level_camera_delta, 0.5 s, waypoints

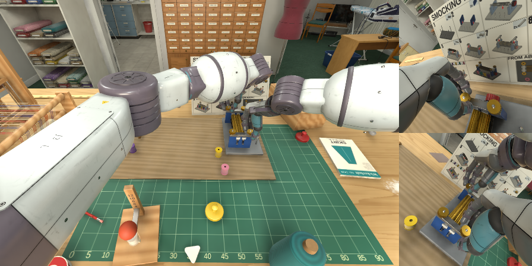R 205 470 544, 0 100 0, -16 0 99, 34, tips 21 30 153, 34 85 155, 9 85 154. L 138 470 717, 0 100 0, 64 0 -77, 16, tips 21 -39 153, 34 -74 154, 9 -76 154. Base. Head 0 41. Camera 583, 0 66 75, 100 0 0

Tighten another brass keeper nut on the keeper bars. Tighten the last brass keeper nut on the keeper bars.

R500500500500500500501t500500500i500500499m500500500 L499500501500543501485t502476492i498512496m499512495 B500500500 E500501
